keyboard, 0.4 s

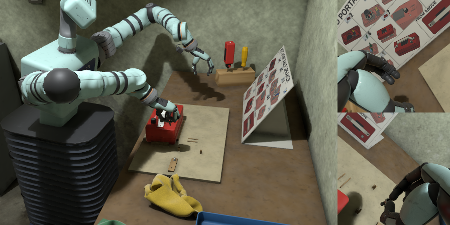R -4 630 1004, 12 99 10, 97 -9 -24, 0, tips 15 29 91, 16 45 92, 5 38 54. L 138 594 1357, 0 100 0, -100 0 9, 41, tips 13 -12 105, 20 -66 105, 6 -66 105. Base. Camera 769, -1 50 86, 100 1 0

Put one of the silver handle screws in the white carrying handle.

R> a1 r7 w91 k2 q1 j3 thumb 1 2 0
